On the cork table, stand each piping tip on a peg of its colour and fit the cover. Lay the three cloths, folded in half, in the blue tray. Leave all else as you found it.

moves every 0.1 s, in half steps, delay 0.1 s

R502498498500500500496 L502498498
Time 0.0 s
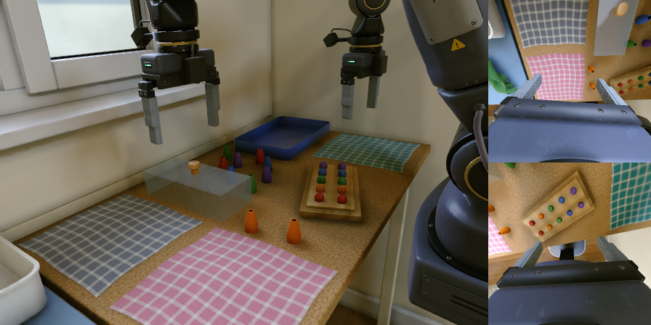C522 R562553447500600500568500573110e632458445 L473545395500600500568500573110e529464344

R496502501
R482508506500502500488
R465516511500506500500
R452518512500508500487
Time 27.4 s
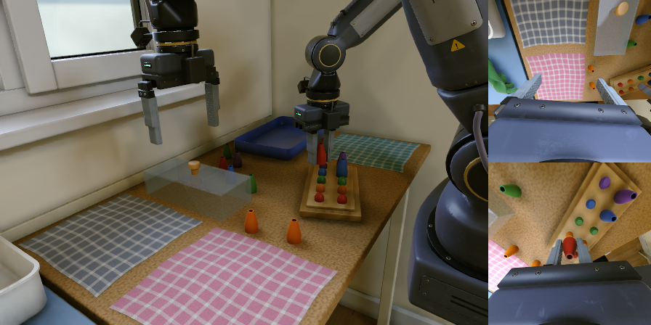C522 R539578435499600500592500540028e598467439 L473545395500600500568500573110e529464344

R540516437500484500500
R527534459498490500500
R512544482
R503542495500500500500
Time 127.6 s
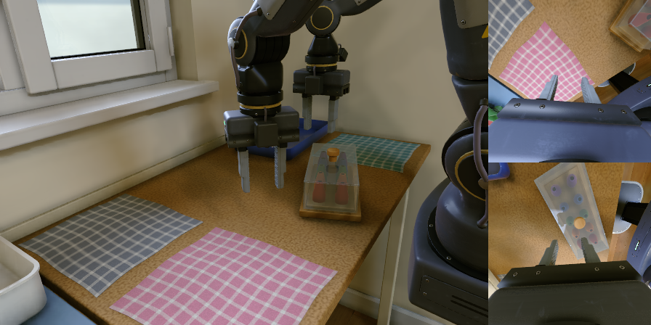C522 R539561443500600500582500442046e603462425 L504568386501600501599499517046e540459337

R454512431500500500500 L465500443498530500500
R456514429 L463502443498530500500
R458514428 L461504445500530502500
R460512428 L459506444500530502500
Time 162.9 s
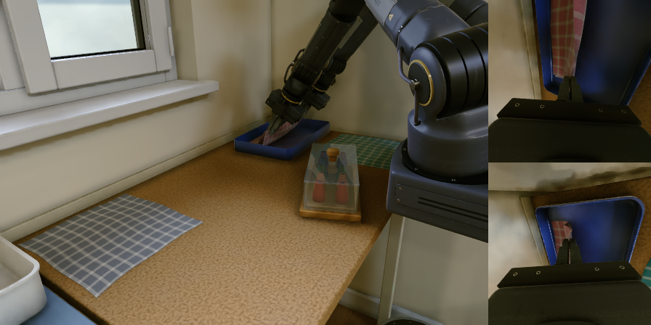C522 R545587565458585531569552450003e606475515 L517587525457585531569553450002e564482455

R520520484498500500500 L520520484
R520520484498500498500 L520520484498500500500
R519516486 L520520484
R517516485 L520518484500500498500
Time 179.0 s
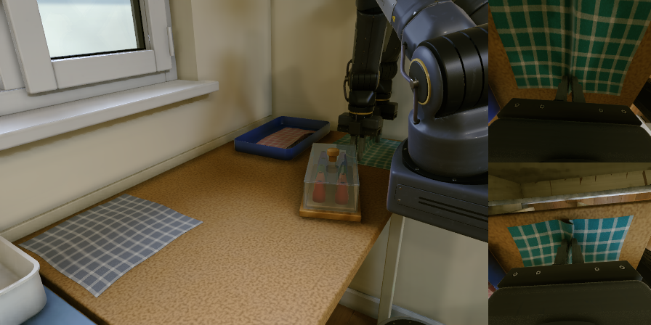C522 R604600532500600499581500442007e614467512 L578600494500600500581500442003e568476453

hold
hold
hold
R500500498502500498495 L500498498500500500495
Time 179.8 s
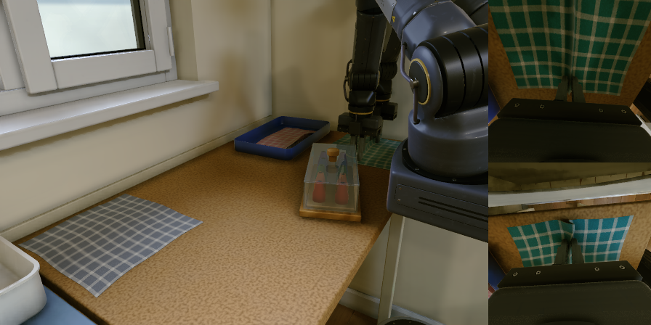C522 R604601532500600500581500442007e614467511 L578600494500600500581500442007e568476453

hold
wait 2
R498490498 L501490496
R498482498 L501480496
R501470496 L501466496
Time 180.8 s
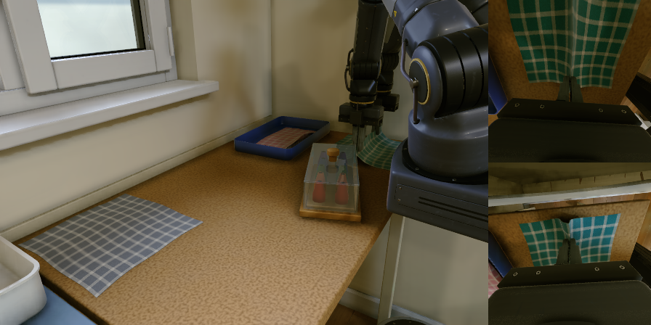C522 R605592532500600500581500442002e617460506 L578592494500600500582500442002e567470448

R502434500 L499436494
R502434498 L497434493
R500430498 L497432493
R498432500 L497432493500500500500
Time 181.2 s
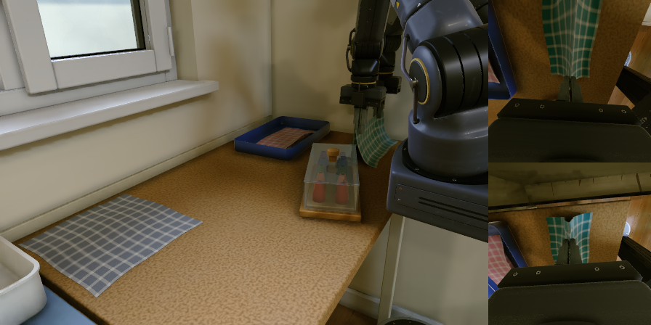C522 R605578533500600499581500442002e623452497 L578578493500600500581500442002e566462441

R497436503 L497436493
R495440505 L490440498
R489446506 L484450501
R477456511504500501500 L472458508500500502500
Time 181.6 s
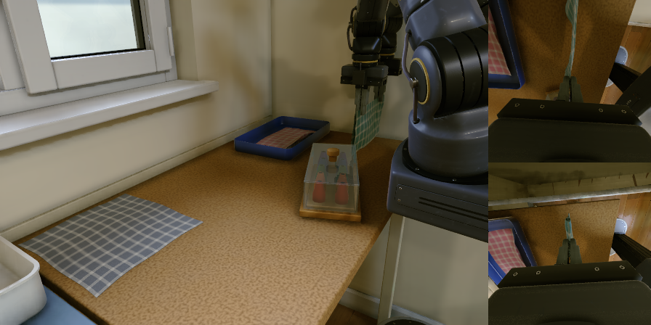C522 R604565533499600499581500442002e630446490 L577565493500600501581500442002e565456434

R468466518505500503500 L465466513503500505500
R460478524507500508500 L455476519504500509500
R455488527509500508500 L448488522506500510500
R447498529508500510500 L441496526506500511500
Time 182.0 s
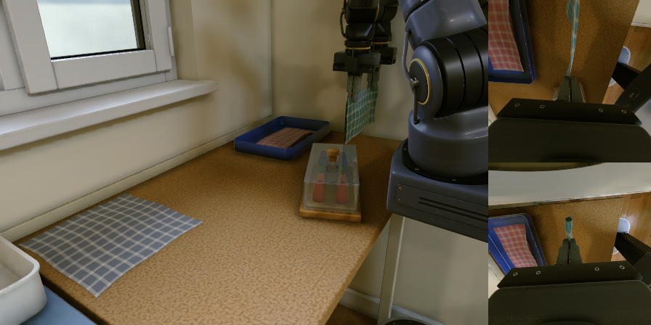C522 R598558536497600501581503442002e631445488 L571557496498600503581504442002e563454431

R440500530508500510500 L436500529506500511500
R439500534508500510500 L436502529506500511500
R439498536510500510500 L436502531508500510500
R439498536510500510500 L436500531508500510500
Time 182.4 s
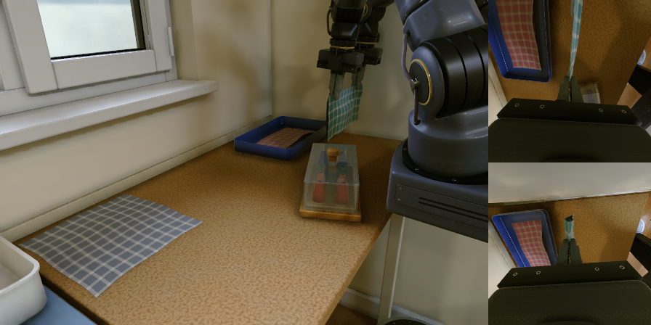C522 R586557542490599506581511442002e626447490 L559557503491599507581512442002e560456433

R439500538508500510500 L436498531506500511500
R441502536508500510500 L436496531506498511500
R439502534508502510500 L436498531508498512500
R438500532508502510500 L436500531508500510500
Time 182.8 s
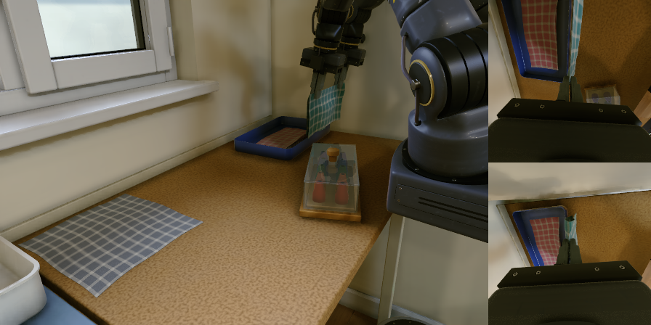C522 R573557549483598511580520443002e620451493 L547556510484598511580520443002e558459436

R436498531508500510500 L436500531508500512500
R438498532508500510500 L436500531506500511500
R438498534510500510500 L436500531508500512500
R440500532508500510500 L436500529508500510500
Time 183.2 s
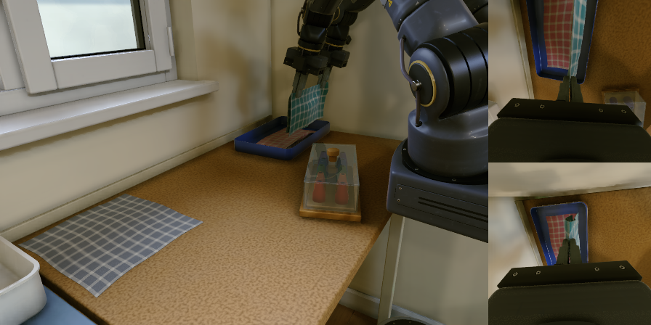C522 R560557556477596516578528444002e614455496 L534556517477596516578528444002e555463439

R438500530508500510500 L436502529508500510500
R440502530508500510500 L436502529508500510500
R441502528508500510500 L437504525508500510500
R442504531508500510500 L439504528508500510500
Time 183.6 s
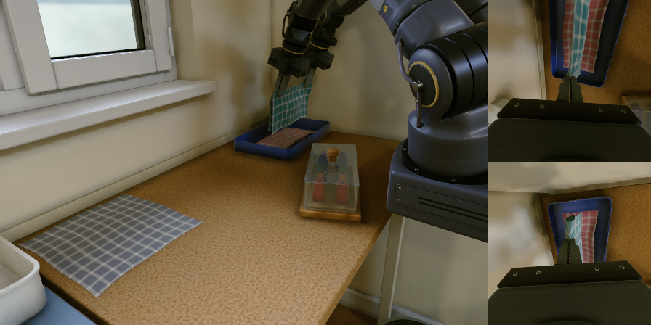C522 R548557563471593521576536446002e607460499 L521557524471593521576536446002e552467442

R442506532508500510500 L439508528508500512500
R446514533510500512500 L443516529507500514500
R452522531511500515500 L447524527509500514500
R464526525511502515500 L458528522509500514500
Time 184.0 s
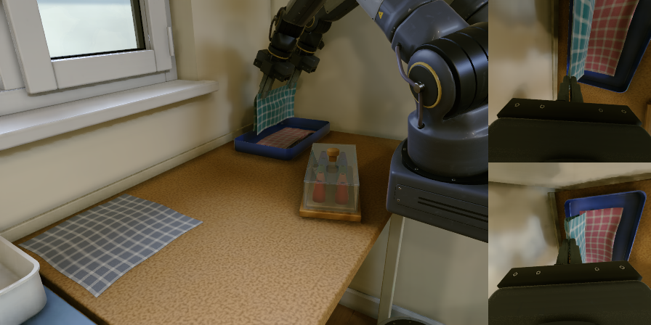C522 R536559569464590525573544448002e602467503 L509559530464590526573544447002e549473446

R471524518510502512500 L470526516510500512500
R481520514509500508500 L479524512508500510500
R488516510505500505500 L486518507505500507500
R493510505 L491510502
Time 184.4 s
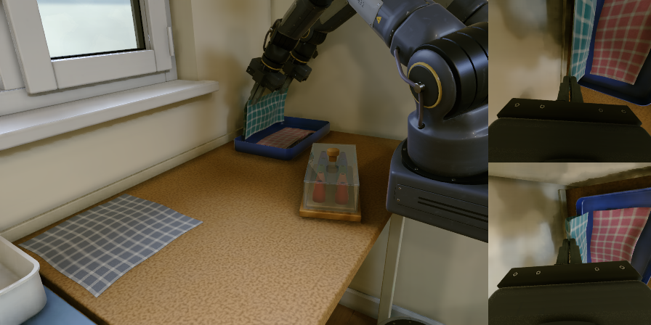C522 R529564573457585530569552450002e599472506 L503564534458586530570552450002e549478449

hold
hold
hold
hold
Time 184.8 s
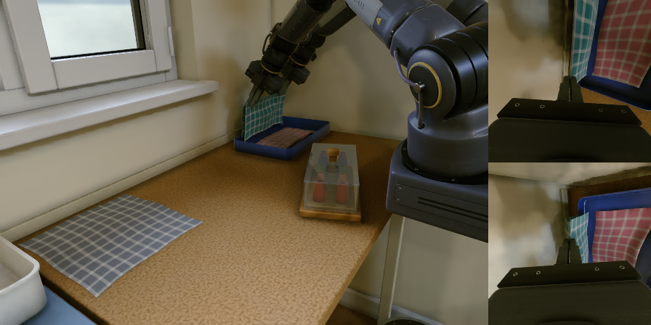C522 R528566574456584531569554451002e599473507 L502566535456584531568554451002e549479450

hold
hold
hold
hold
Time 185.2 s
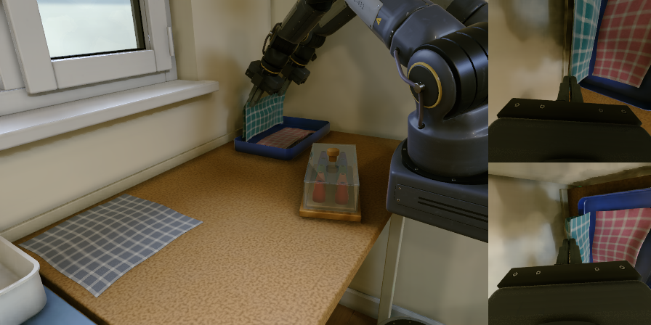C522 R528566574456584531569554451002e599473507 L502566535456584531568554451002e549479450

hold
hold
hold
hold
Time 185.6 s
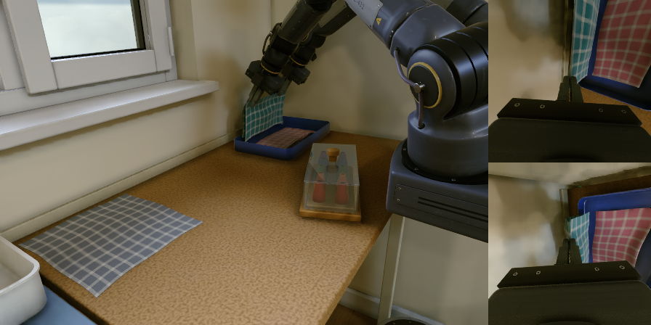C522 R528566574456584531569554451002e599473507 L502566535456584531568554451002e549480450

hold
R502502498 L500502498
R504508499 L500508498
R504514499 L500514498
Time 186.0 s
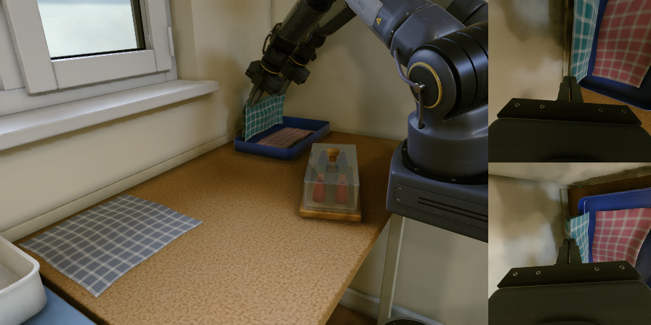C522 R528566574456584531569554451002e599473507 L502566535456584531568554451002e549480450

R502516498 L501518496
R505520497502500500500 L503522495
R508522493 L506524491
R515520487 L511520486
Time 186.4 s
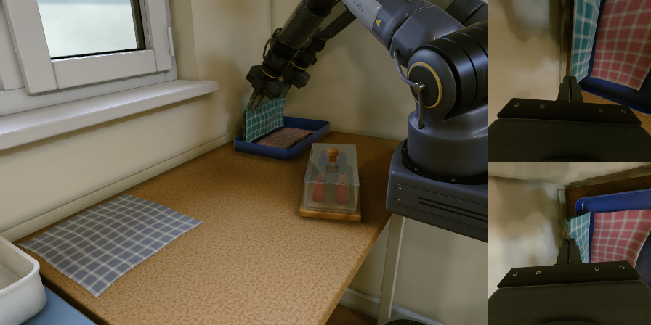C522 R528569574456584531569554451002e599475508 L502570535456584532568554451002e550481451

R520514484 L517512485
R524510483 L520510482
R524510485 L522514482
R522512484 L520516482
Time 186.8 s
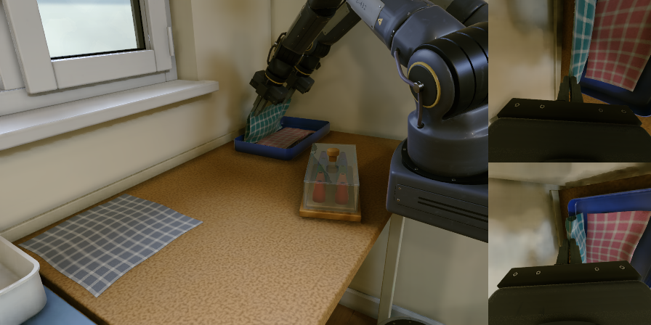C522 R531573572456584532568555452002e600474509 L505573533456584532568554451002e552481452

R519516486 L520516482
R519518486 L518518481
R522516484498500500500 L518518483
R522518484 L520520484
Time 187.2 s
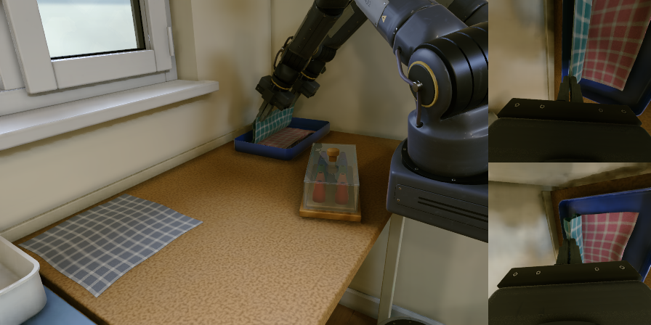C522 R536576569456584532569554452002e602473510 L509577530456584532568554451002e556479452

R519520486500500498500 L520520484498498498500
R517522485 L520520484
R518520483500500498500 L518518483
R520520482 L520518484
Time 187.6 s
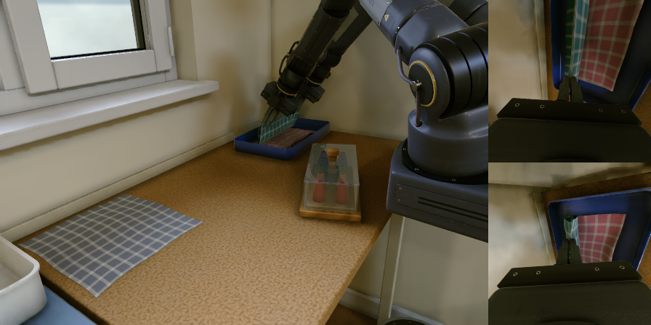C522 R540581566456584531569554451002e604473511 L513582527457585531569553451002e559480453

R520518484 L522518484
R519520486498500500500 L521518486
R519520486 L519518488498500500500
R522518484498500498500 L519518488
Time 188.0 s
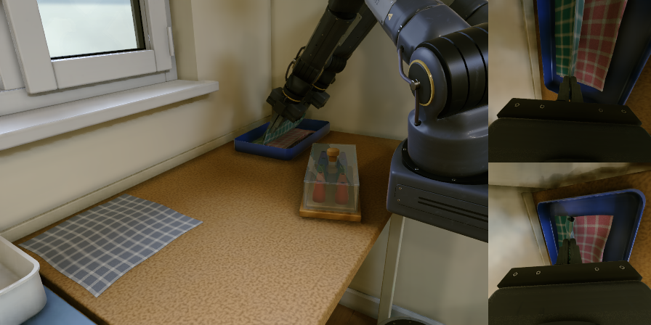C522 R544585563457585531569553451002e606474513 L518586524457585531569553451002e563480455

R520516482 L518520483498500498500
R520516484 L518518481
R520518484 L518518481
R520518484498500498500 L518520481
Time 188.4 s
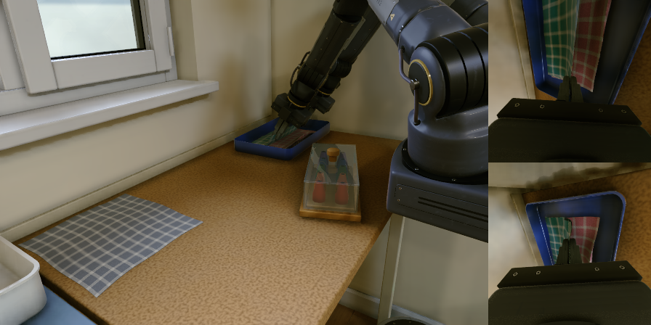C522 R548589561458586530570552451002e608475515 L521589522458586530570552450002e566481456

R520518482 L516518481498500498500
R517516485 L516514483
R515512487 L513510486
R512508490 L511510488
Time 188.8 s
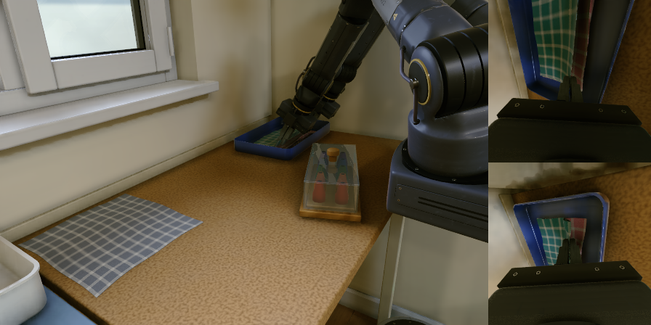C522 R552593558459586529570551450002e609476517 L525593519459586529570551450002e569482456

R510506494 L506506489
R507502497500502498500 L504502493
hold
hold
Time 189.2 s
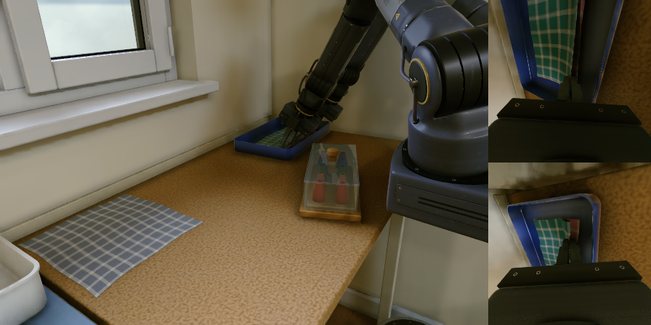C522 R554595556459586529570550450002e610476517 L527595518459586529570550450002e571482457

R500498498500500500500
hold
hold
R500498500502500500515 L498498498500500500515
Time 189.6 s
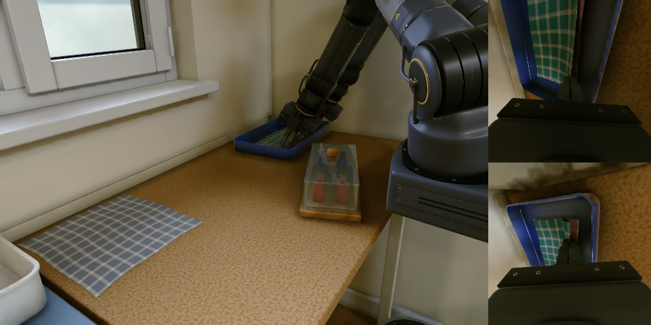C522 R554595556459587529571550450002e610476517 L527595517459586529570550450002e571482457

hold
hold
hold
hold
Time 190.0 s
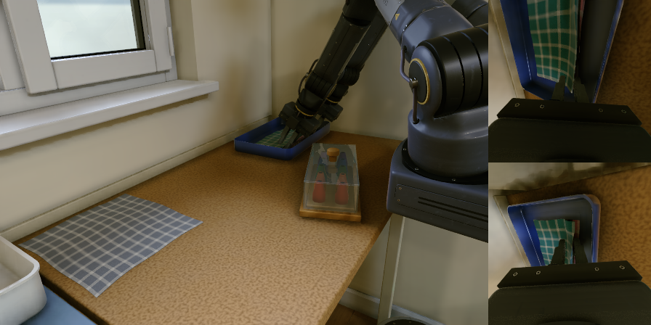C522 R554595557459586529571550450017e610476517 L527596517459586529570550450017e571482457

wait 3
R503488495 L505492495
R508478491 L510482490
R513468486 L517468485
R516462483 L520460482
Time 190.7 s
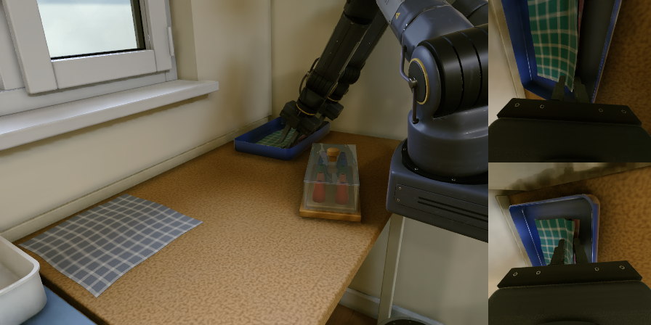C522 R555593556459586529570550450017e611474516 L528594517459586529570550450017e572481456

R521450480 L523450478
R523440478 L523444476
R514444472498502498500 L514446474498502498500
R499454465495504495503 L498454471495504495503
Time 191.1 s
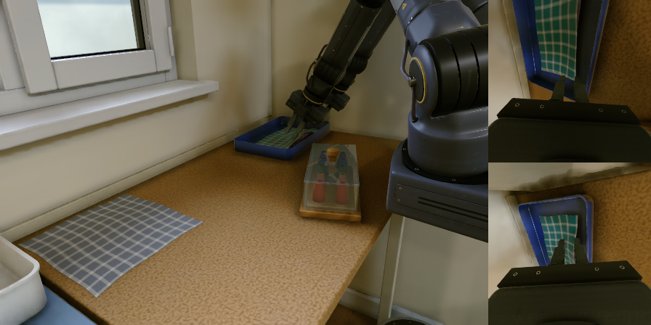C522 R559584553459586530570551450017e615466511 L532584513459586529570550450017e575472451

R483470457491504492500 L473470465491506492500e440466467
R473480453490508490509 L457480460488508489509e419476466
R464488449488508487500 L448488456488508487500
R458490446488508487505 L445488453489508485513
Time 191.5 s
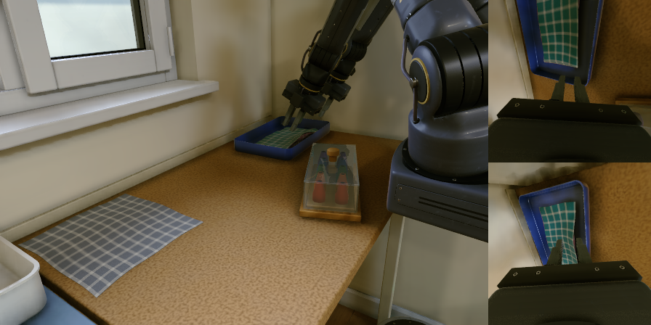C522 R557577546463589527571546446026e609459499 L529578508463589527571545446017e565465443

R458490448488510487500 L444490455488508487500
R456490446488510487505 L444490455488508487505
R455488445488508487500 L446490456488508487500
R456488446488508487506 L447488454488510487506
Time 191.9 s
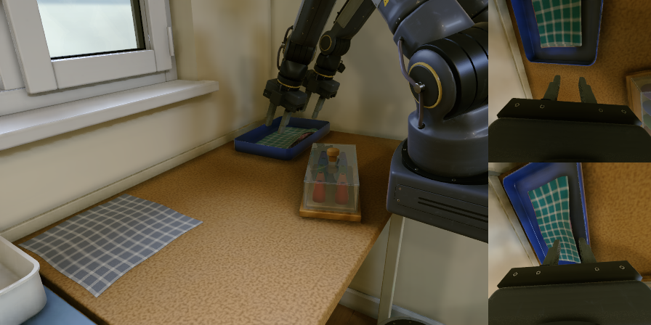C522 R548575534474595520570533437036e596459484 L517576497475595520571532437036e546463434

R458488446488508487500 L445488453488510487500
R459486444488510487504 L442488455488508487504
R460488446488510487500e470518467 L446488458488508487500
R461488445488508487500 L449488460488508489500
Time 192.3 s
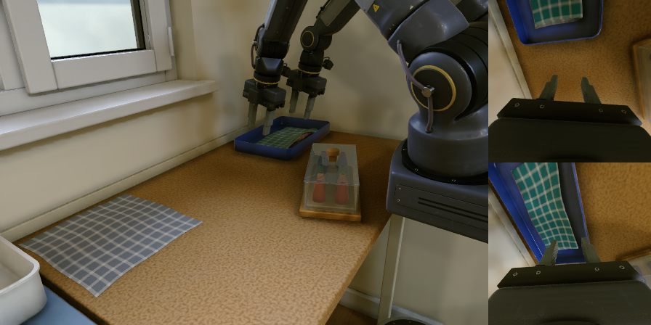C522 R538573523484598513569520430046e588462473 L505573488485598513569520430046e532464424

R460490446488508487500 L447488460488508489500
R460490446488508487500 L450488458488508487500
R463492451488508489500 L451490461490508488500
R472494459491506492500 L460494469491506492500
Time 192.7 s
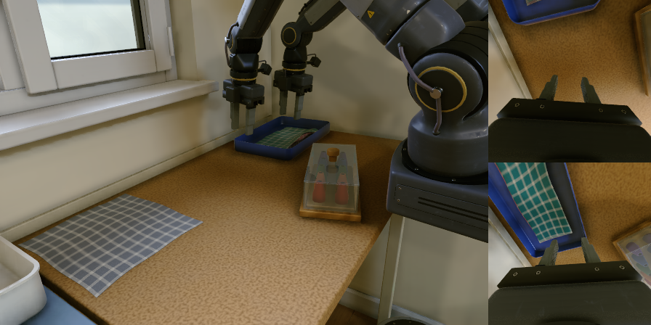C522 R531571513493600507566510425046e582467467 L495571481493600506566509425046e523467418

R480496469493504494500 L468496477493506494500
R486496479495502497500 L479494483495504497500
R492498488 L490496490
hold
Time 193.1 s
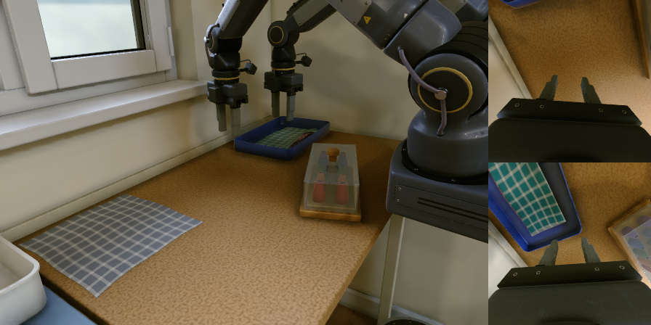C522 R525570505500600501563501422046e579470465 L486570474500600501562501422046e519470415

R502498500500500500500 L502498498500500500500
R504498501
hold
hold
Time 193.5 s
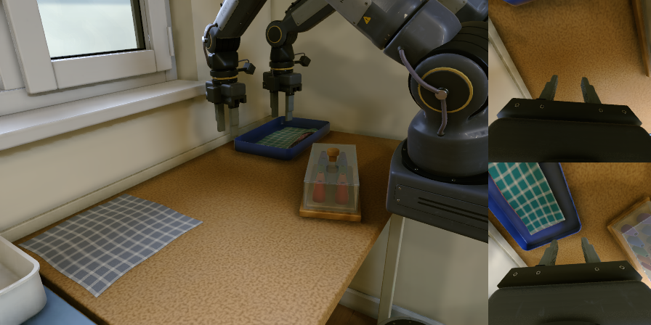C522 R524570504500600500563500422046e579470465 L486570474500600500562500422046e518470415

hold
L502498500
R502498502 L503498503
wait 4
B500506503
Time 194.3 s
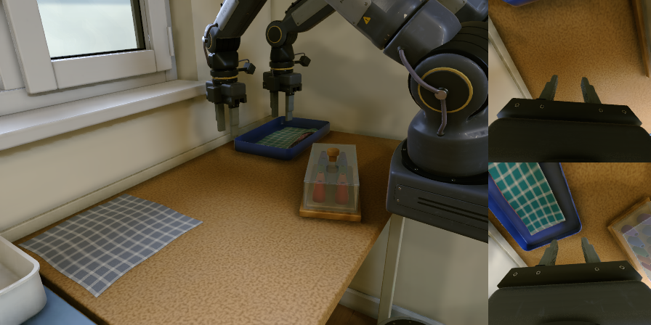C522 R524570505500600500563500422046e579470465 L486570474500600500562500422046e518470415

B500517509
B500530515
B499541521
B499551527
